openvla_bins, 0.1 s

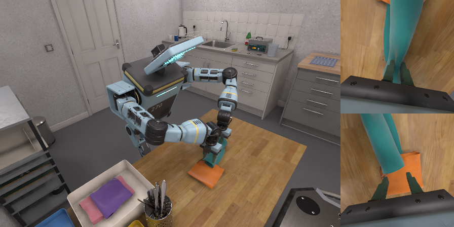R 226 260 1078, 3 84 54, 76 34 -56, 48. L 324 189 1220, 2 83 56, -78 -34 53, 17. Base. Camera 1651, -4 -84 -54

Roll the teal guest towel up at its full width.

128 128 128 128 128 128 112 128 128 127 133 125 133 32 128 128 128
